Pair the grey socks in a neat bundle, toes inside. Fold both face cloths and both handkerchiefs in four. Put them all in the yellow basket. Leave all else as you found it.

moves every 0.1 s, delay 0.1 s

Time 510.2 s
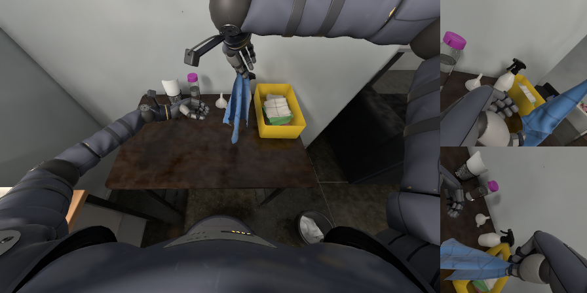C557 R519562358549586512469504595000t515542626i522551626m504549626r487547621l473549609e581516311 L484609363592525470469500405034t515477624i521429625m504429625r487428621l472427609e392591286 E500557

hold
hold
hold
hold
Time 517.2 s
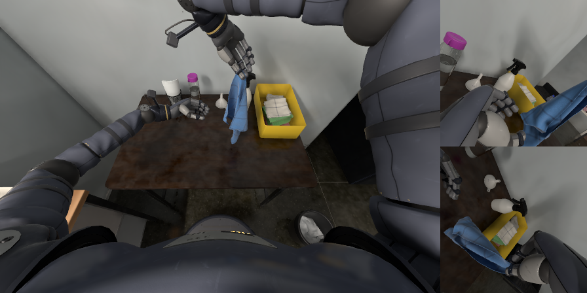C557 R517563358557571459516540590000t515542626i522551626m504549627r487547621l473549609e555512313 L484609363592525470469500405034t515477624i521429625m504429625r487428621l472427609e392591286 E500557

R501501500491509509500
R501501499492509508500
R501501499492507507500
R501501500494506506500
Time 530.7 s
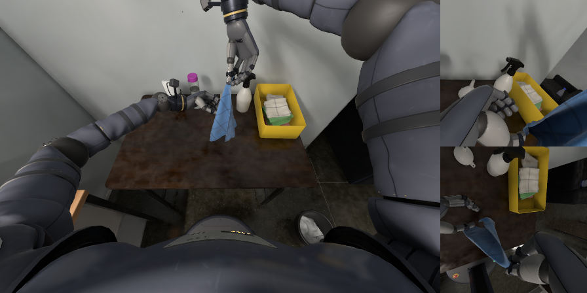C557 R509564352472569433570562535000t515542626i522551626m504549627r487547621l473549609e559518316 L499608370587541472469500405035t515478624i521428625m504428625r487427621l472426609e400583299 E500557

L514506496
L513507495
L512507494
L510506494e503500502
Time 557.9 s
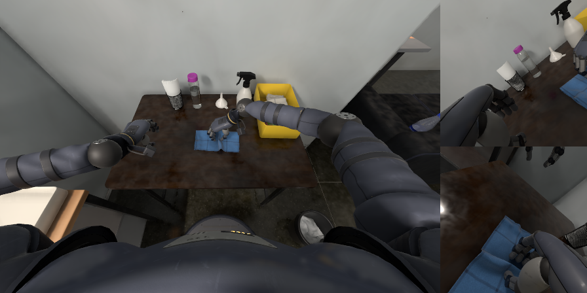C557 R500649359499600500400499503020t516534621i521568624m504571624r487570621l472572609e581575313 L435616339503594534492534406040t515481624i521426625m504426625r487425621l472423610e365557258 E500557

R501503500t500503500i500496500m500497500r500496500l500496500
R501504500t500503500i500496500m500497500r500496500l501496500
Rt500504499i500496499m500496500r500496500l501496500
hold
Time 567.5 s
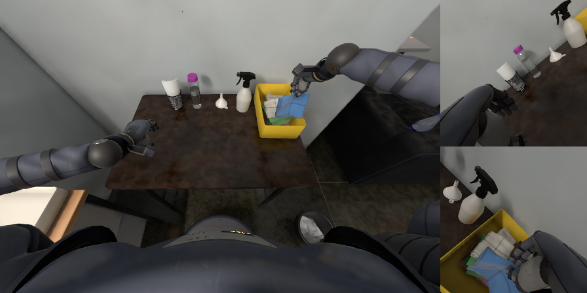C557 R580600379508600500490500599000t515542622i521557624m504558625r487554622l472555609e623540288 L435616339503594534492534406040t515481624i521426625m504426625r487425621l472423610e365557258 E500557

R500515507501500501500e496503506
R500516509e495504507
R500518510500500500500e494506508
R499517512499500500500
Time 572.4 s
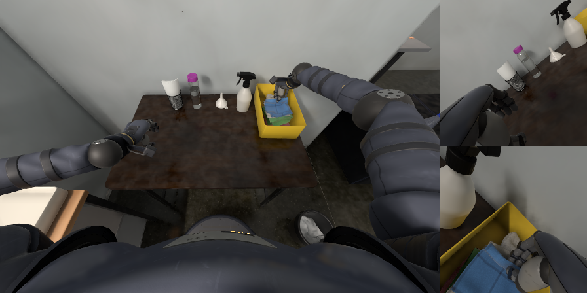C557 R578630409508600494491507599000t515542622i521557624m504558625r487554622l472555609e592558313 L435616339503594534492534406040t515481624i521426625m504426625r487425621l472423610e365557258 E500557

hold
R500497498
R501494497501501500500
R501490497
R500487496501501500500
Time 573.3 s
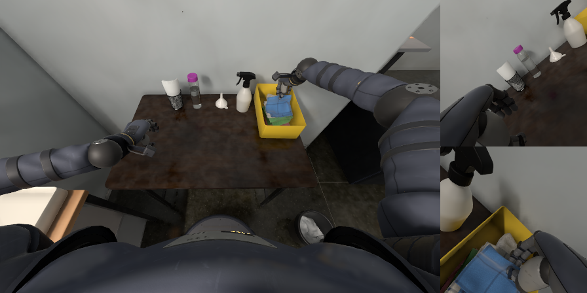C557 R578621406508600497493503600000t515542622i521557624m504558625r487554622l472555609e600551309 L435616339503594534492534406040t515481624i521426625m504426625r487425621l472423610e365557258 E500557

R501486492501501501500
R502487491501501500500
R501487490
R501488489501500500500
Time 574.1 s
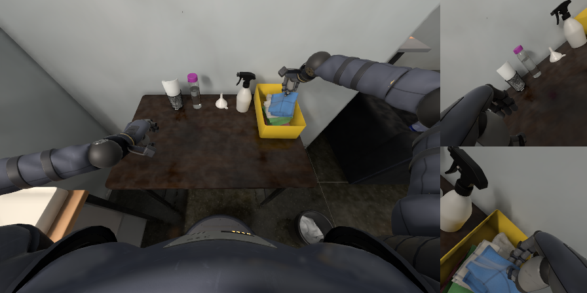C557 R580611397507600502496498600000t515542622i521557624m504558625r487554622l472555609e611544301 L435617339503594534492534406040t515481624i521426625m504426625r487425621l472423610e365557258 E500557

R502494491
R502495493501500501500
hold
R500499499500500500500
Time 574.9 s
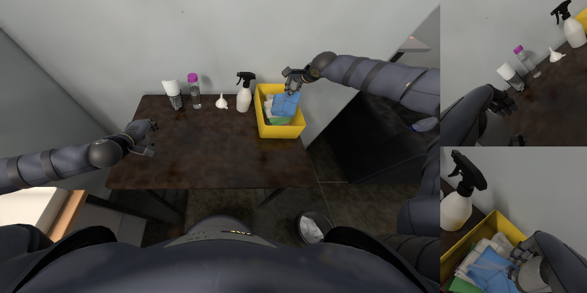C557 R580608394507600504496497600000t515542622i521557624m504558625r487554622l472555609e614543298 L435617339503594534492534406040t515481624i521426625m504426625r487425621l472423610e365557258 E500557

hold
R500501500
R500504500
R499507501499500499500
R499509502498501499500
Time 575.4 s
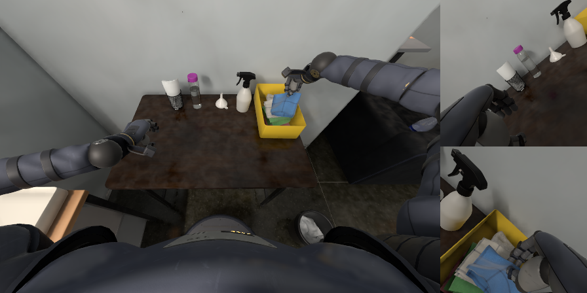C557 R580609394507600503496497600000t515542622i521557624m504558625r487554622l472555609e614543299 L435617339503594534492534406040t515481624i521426625m504426625r487425621l472423610e365557258 E500557

R499511504498501500500
R500513507498500500500
R500512509498500500500
R500512510
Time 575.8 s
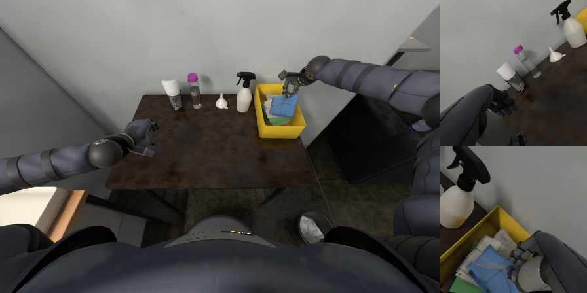C557 R580615396507600500497500600000t515542622i521557624m504558625r487554622l472555609e610546302 L435617339503594534492534406040t515481624i521426625m504426625r487425621l472423610e365557258 E500557

R499511511499500500500
R499511510498500500500
R499511510498500500500
R500512511
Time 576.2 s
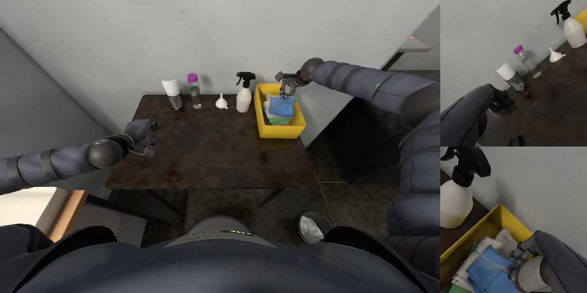C557 R580619400507600498497503600000t515542622i521557624m504558625r487554622l472555609e606549305 L435617339503594534492534406040t515481624i521426625m504426625r487425621l472423610e365557258 E500557

R500512511499500500500
R500510511498500500500
R500510511
R500509511
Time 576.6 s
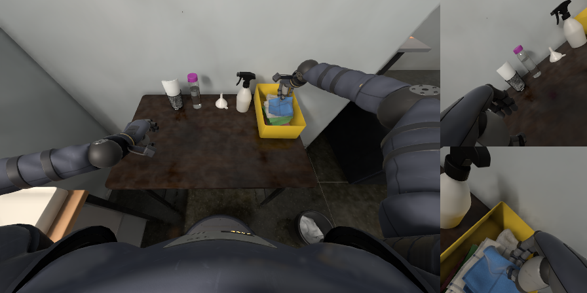C557 R580624405507600495497506600000t515542622i521557624m504558625r487554622l472555609e599553309 L435617339503594534492534406040t515481624i521426625m504426625r487425621l472423610e365557258 E500557

R500508510499500500500
R500506507
R500504505
R500501503
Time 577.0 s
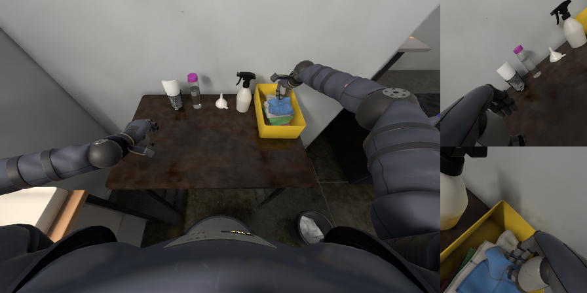C557 R580628409507600493497507600000t515542622i521557624m504558625r487554622l472555609e592558313 L435617339503594534492534406040t515481624i521426625m504426625r487425621l472423610e365557258 E500557

hold
hold
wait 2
R501497500500501500500
R501494500500502501500
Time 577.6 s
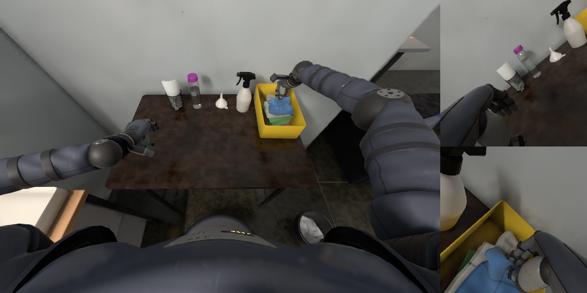C557 R580628410507600493497507600000t515542622i521557624m504558625r487554622l472555609e592558313 L435617339503594534492534406040t515481624i521426625m504426625r487425621l472423610e365557258 E500557

R501491500500502502500
R500490501500502502500
R500492501
R500495501500501501500
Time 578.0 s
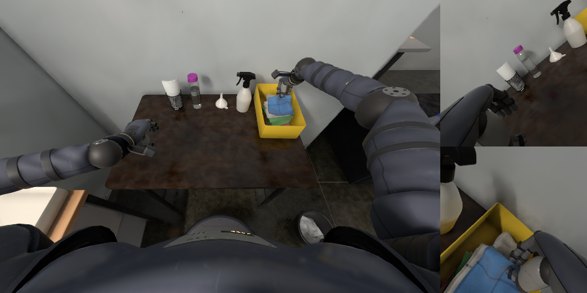C557 R580625410505600493500507600000t515542622i521557624m504558625r487554622l472555609e593556313 L435617339503594534492534406040t515481624i521426625m504426625r487425621l472423610e365557258 E500557

R500498502
R501501504
R500505505
R500507506
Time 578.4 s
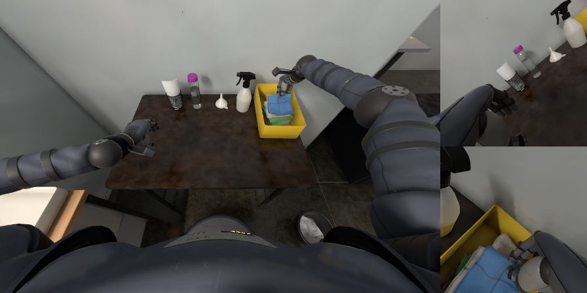C557 R580624412504600493501507600000t515542622i521557624m504558625r487554622l472555609e590557314 L435617339503594534492534406040t515481624i521426625m504426625r487425621l472423610e365557258 E500557

R500507506
R501506504
hold
hold
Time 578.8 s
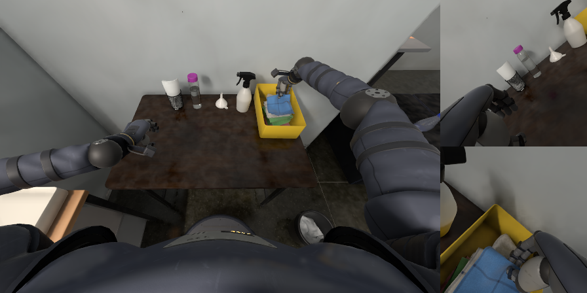C557 R580627414504600493501507600000t515542622i521557624m504558625r487554622l472555609e586560315 L435617339503594534492534406040t515481624i521426625m504426625r487425621l472423610e365557258 E500557

R500500500
hold
hold
R500500501501500500500
R500500502503500501500t501503499i500497499m500499499r500502500l500503500
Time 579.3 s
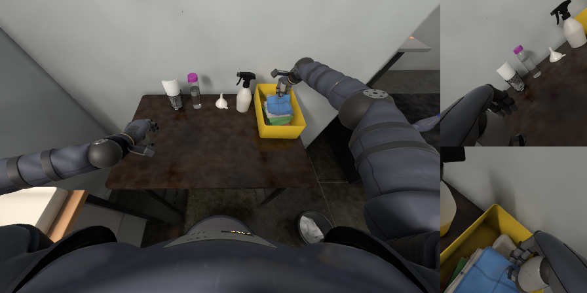C557 R580627414504600494501506600000t515542622i521557624m504558625r487554622l472555609e586560315 L435617339503594534492534406040t515481624i521426625m504426625r487425621l472423610e365557258 E500557

R500500504505500501500t500493501i500503500m500504500r500508500l500508500
R500499505507500500500t500489503i500506501m500505501r500509500l500509500e509497497
R501498505507500500500t500482503i500513501m500511501r500513500l500512500e509495497
R500495504507500500500t500487502i500510501l500510500
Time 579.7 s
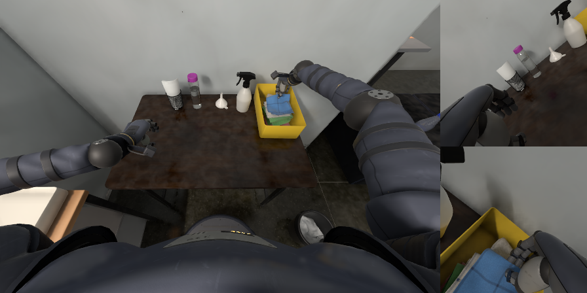C557 R580627416503600503501497600017t515532624i521563625m504563625r487564621l472565609e589559314 L435616339503594534492534406040t515481624i521426625m504426625r487425621l472423610e365557258 E500557

R500492502505500500500
R500490500503499500500
R500485498r500501500
R500481496
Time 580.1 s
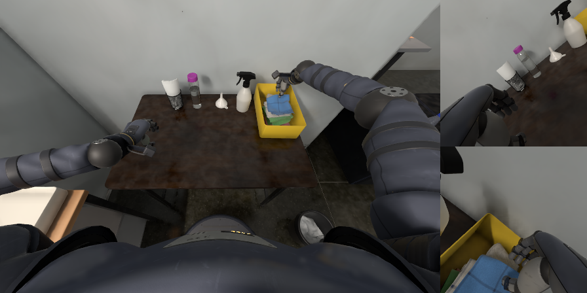C557 R580623417503600508500492600030t515525625i521569626m504569625r487569621l472572609e592557313 L435616339503594534492534406040t515481624i521426625m504426625r487425621l472423610e365557258 E500557

R500477493499500500500
R500474490498501500500
R499473487497500500500
R498474484495500500500
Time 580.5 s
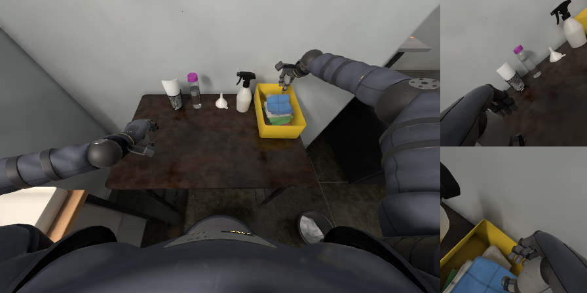C557 R580612413504600507501493600030t515524625i521569626m504569625r487570622l472572609e598550310 L435616339503594534492534406040t515481624i521426625m504426625r487425621l472423610e365557258 E500557

R499476484495500500500e510481494
R499480485495500500500
R499486488
R500492492
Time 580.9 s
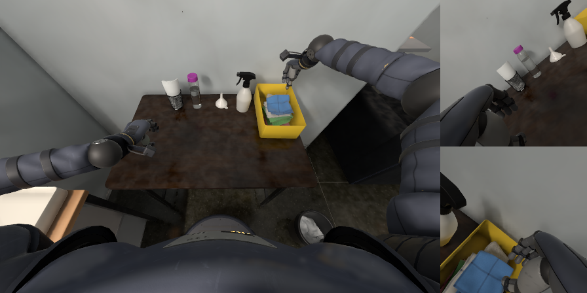C557 R579603406504600500500500600030t515524625i521569626m504569625r487570622l472572609e603542307 L435616339503594534492534406040t515481624i521426625m504426625r487425621l472423610e365557258 E500557

hold
R500499499
hold
hold
R499498493501500501500
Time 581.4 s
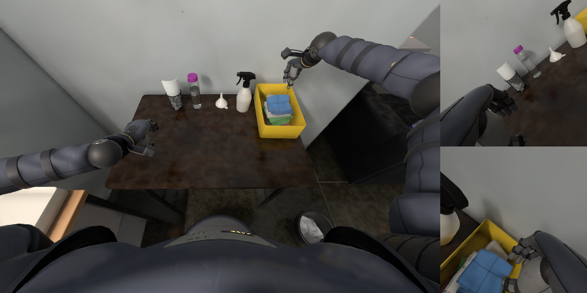C557 R579601405504600500500500600030t515524625i521569626m504569625r487570622l472572609e605541306 L435616339503594534492534406040t515481624i521426625m504426625r487425621l472423610e365557258 E500557

R498497484503499501500
R498495475504498501500
R497495469505498502500t500497500i500503500m500503500r500503500l500503500
R496496466506498502500
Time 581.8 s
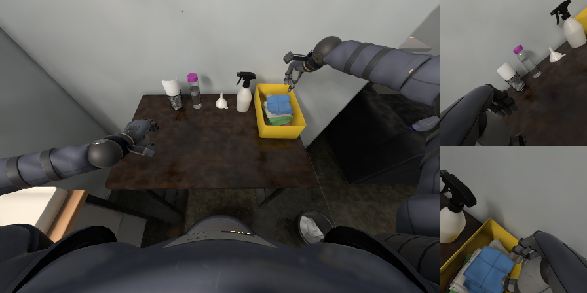C557 R578600395502600506498494600031t515524625i521570626m504570625r487571622l472572609e615539297 L435616339503594534492534406040t515481624i521426625m504426625r487425621l472423610e365557258 E500557

R495498463506498502500t500497500i500503500m500503500r500503500l500503500e526498471
R494498462506498502500t500496500i500504500m500504500r500504500l500504500e525499469
R494499462506498502500e521504472
R494501463506498501500e519506472
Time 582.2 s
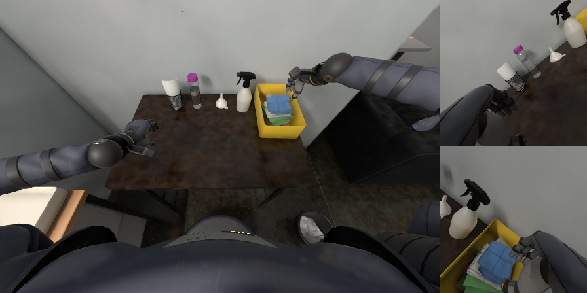C557 R576599381499599515496485599039t515520625i521574626m504574625r487575622l472577609e624539287 L435616339503594534492534406040t515481624i521426625m504426625r487425621l472423610e365557258 E500557

R494503463505499501500
R493504464505499501500
R493506464505498500500
R493510463505498500500
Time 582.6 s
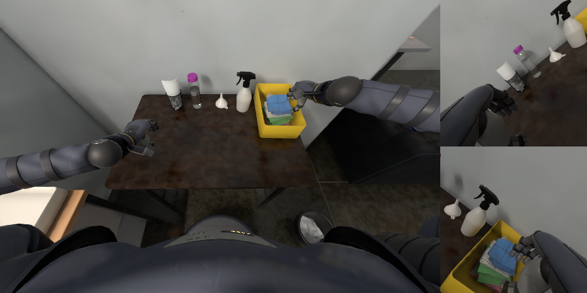C557 R573600365498597524494476597042t515519625i521575626m504575625r487576622l472578609e631543275 L435616339503594534492534406040t515481624i521426625m504426625r487425621l472423610e365557258 E500557

R494512464505499501500
R494512467504499501500
R493512470504499500500
R494511476503500500500
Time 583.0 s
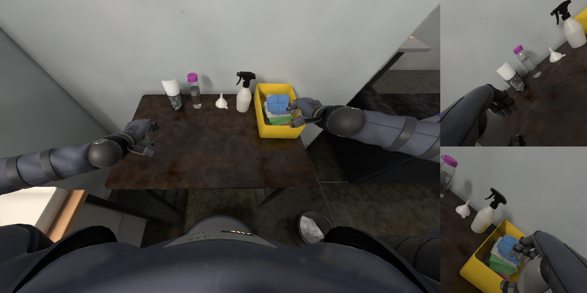C557 R570604350497595532493468595042t515519625i521575626m504575625r487576622l472578609e636548264 L435616339503594534492534406040t515481624i521426625m504426625r487425621l472423610e365557258 E500557

R496508483502500500500
R498504491
R500502497
hold
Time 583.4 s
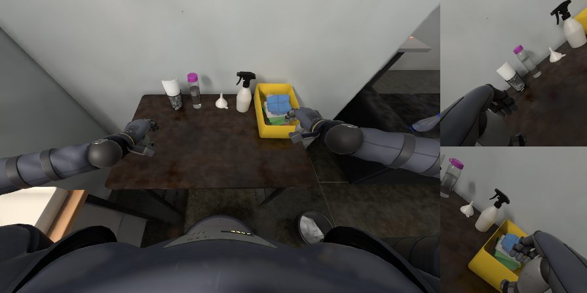C557 R568607344497594535493465594042t515519625i521575626m504575625r487576622l472578609e637550260 L435616339503594534492534406040t515481624i521426625m504426625r487425621l472423610e365557258 E500557

hold
hold
hold
hold
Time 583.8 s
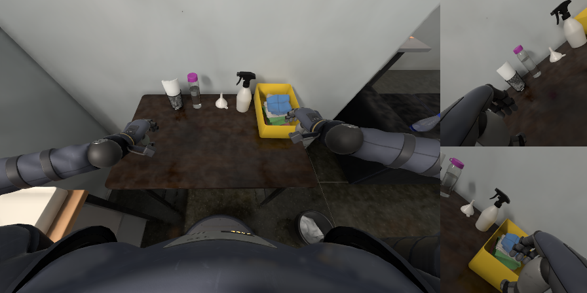C557 R569607344497594534493466594042t515519625i521575626m504575625r487576622l472578609e637550260 L435616339503594534492534406040t515481624i521426625m504426625r487425621l472423610e365557258 E500557

hold
hold
hold
hold
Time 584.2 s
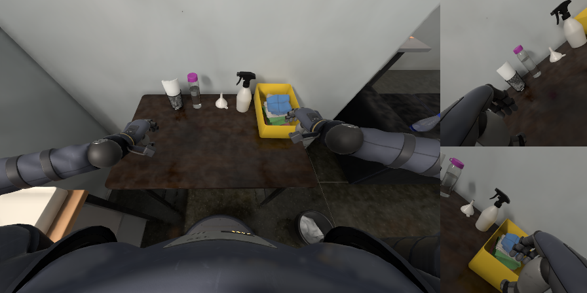C557 R569607344497594534493466594042t515519625i521575626m504575625r487576622l472578609e637550260 L435616339503594534492534406040t515481624i521426625m504426625r487425621l472423610e365557258 E500557

done
